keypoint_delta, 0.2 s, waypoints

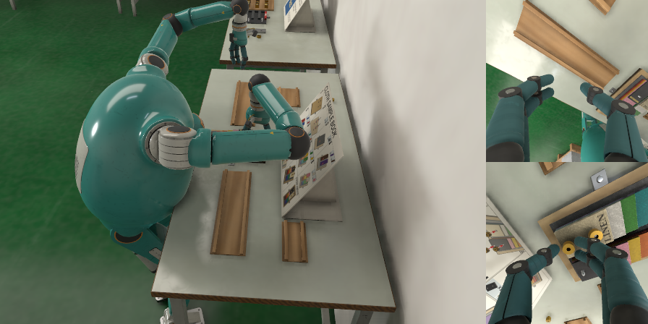R 61 898 1205, 0 100 1, -89 0 45, 22, tips 0 -20 146, 12 19 147, -12 19 146. L -8 770 1578, 0 100 0, 44 0 -90, 40, tips 0 29 145, 12 -28 146, -12 -28 146. Base. Camera 1813, 1 64 77, 100 -1 0

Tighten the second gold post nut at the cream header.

R501500501507500518489500482t500500500i500500500m500500500 L500500500498500504502500496t500500500i500500500m500500500
